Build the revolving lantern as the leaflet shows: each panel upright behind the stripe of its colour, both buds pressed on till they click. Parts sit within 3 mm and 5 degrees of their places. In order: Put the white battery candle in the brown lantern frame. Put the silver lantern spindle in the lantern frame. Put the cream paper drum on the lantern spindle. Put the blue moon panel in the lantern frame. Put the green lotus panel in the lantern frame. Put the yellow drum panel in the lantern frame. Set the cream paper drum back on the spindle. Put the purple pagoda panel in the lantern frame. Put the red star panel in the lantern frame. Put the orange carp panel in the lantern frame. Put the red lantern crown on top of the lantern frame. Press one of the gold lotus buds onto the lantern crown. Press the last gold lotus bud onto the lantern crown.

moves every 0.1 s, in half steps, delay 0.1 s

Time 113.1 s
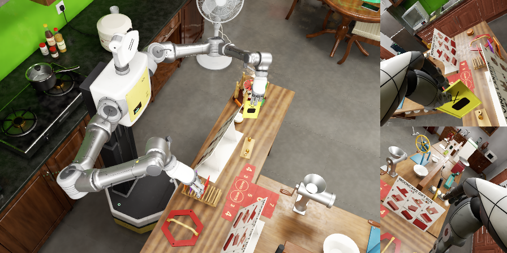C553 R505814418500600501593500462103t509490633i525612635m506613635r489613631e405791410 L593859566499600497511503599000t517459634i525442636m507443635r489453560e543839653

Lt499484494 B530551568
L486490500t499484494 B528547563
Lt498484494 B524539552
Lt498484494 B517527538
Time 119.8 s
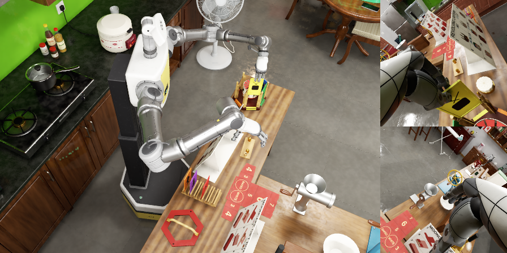C553 R566813469499600500599501487103t509490633i525612635m506613635r489613631e469791433 L612902645500600492511508599000t517459634i525442636m506444635r489453560e535857702

L498588498t496484495m500508496
L498592500502500500500t496484495
L496586501t495484494
L498572502t495484494
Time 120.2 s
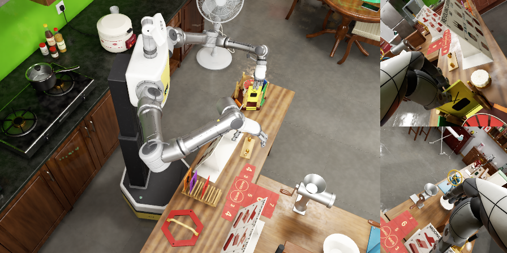C553 R566814469499600500599501487103t509490633i525612635m506613635r489613631e469791433 L612920644499600492511508599000t517459634i525442636m507444635r489453560e535864697

L498554502t495484494
L498534502t495484494
L498514502t495484494
L498502502t496484494e506494497
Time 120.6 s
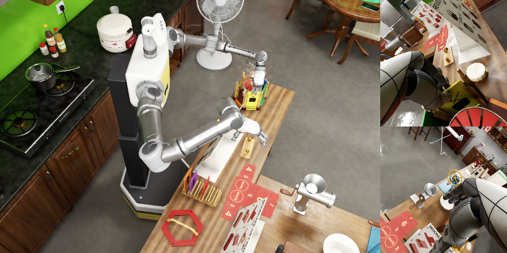C553 R566813469499600500599501487103t509490633i525612635m506613635r489613631e469791433 L612931644499600492511508599000t517459634i525442636m508444635r489453560e535868693

Lt496484495
Lt496484495
Lt496484494
Lt497491497i499504498m499504498
Lt500499500i500501500m500501500
Lt500501500i500499500m500499500
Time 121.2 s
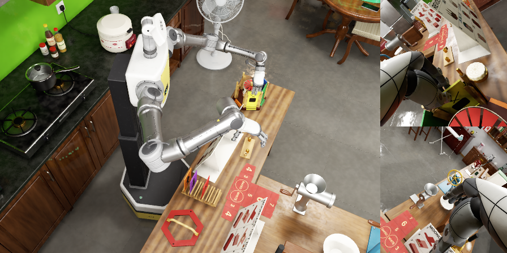C553 R566814469499600500599501487103t509490633i525612635m506613635r489613631e469791433 L612931644499600493511507599000t517459635i525442636m507444635r489453560e535868693

hold
Lt500500499i500499500m500499500
Lt500501500i500499500m500499500
Lt499504500i500495500m500495500
Lt499506500i500494500m500492500r500502505
